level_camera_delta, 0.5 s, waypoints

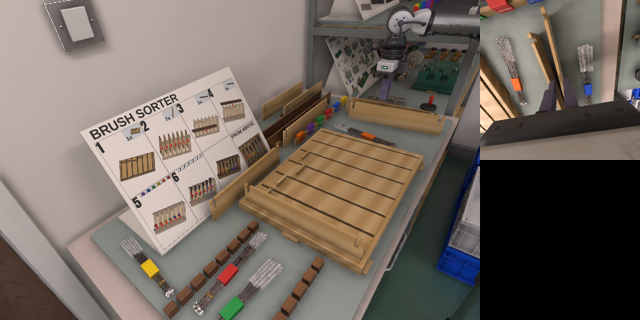R 438 402 870, 0 100 0, 65 0 76, 14. Base. Camera 1308, -6 58 81, 99 10 0

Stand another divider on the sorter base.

R501541499500500501510
